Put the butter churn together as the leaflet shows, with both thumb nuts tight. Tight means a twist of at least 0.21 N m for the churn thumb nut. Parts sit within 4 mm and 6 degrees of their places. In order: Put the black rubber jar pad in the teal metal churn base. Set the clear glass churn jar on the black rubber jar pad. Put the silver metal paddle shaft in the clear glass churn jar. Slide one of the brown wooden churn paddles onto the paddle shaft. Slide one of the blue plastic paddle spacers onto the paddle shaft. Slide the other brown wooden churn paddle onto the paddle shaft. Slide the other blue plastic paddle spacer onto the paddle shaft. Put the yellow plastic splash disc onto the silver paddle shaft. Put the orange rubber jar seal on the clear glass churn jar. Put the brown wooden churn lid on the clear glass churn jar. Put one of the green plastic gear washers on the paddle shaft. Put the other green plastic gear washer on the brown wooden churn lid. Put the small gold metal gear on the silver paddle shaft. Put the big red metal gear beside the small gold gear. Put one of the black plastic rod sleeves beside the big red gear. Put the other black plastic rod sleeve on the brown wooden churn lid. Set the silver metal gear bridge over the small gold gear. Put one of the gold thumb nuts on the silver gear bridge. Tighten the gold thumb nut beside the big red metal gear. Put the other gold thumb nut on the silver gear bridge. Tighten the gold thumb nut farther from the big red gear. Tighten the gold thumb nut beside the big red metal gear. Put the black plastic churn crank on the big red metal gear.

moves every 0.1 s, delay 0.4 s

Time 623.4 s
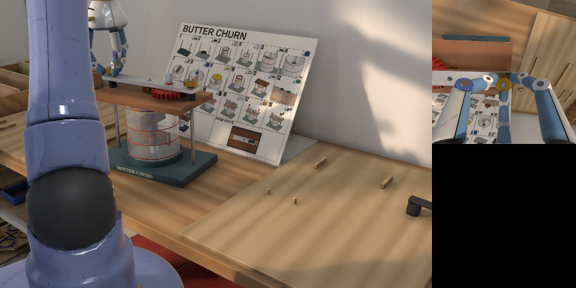C523 R443566514499600500454500589024t500480646i517510646m482509646e443510433

R500500500500541500500
R500500500500540500500i491494495m509493495
R500500499500540500500
R500500499500541500500e491501499
R500500500500541500500
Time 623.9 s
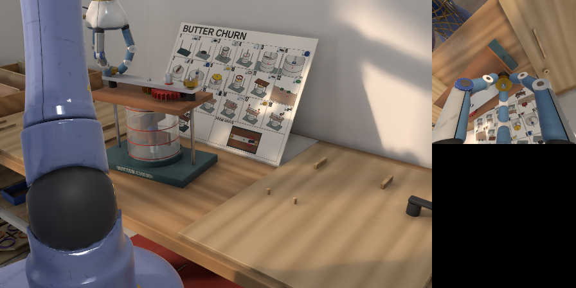C523 R442566513499600500530500596024t500480646i517510646m482509646e440511433

R499500500500541500500
R500500500500541500500
R499500500500541500500
R499500500500541499500
R500500500500541499500
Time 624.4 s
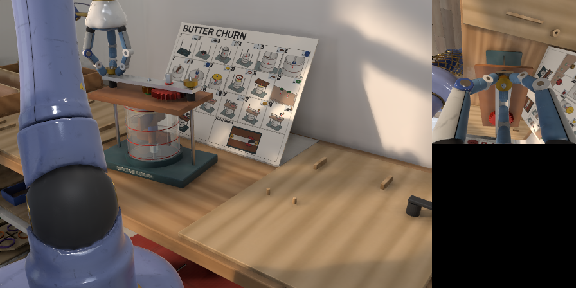C523 R441566514500600500588500548024t500480646i517510646m482510646e437512434

R500500500501540500500
R500500500501540500500t499509496i492494496m510492495
R500500500500539500500e491505502
R499500500500534500500
R499500500500528500500
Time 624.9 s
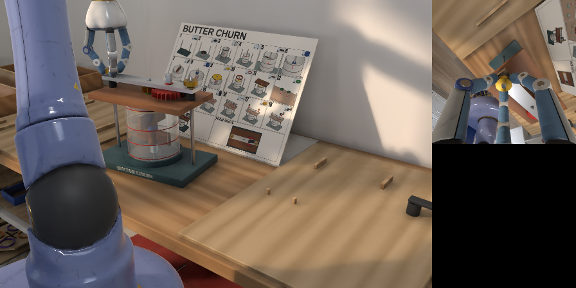C523 R441566514501600500596499472024t500480646i517510646m482510646e434513434

R500500500500521500500
R500500501500515500500
R500500501500508500500
hold
hold
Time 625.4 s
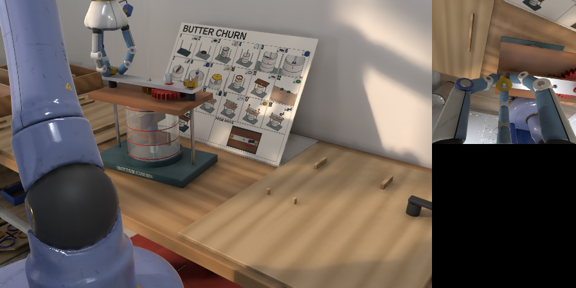C523 R441566515501600500558500419024t500481646i518510646m483510646e430514434

Rt500507497i493496497m506493496
Rt500502499i498499499m502498499
Rt500499500i501500500m499500500
R500500500500500500500t500498500i501500500m499500500
Rt500498500i502500500m499500500
Rt500498500i502501500m498501500
Rt500497500i503502500m497502500
hold
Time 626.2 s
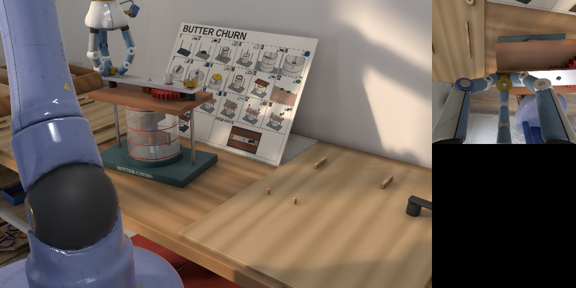C523 R441566515501600500546500411026t500480646i519511646m481511646e430515435

Rt500497500m498501500
hold
Rm499500500
hold
Rt500499500
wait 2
R500499500500494500500
R500499500500486500500
R500500500500479500500
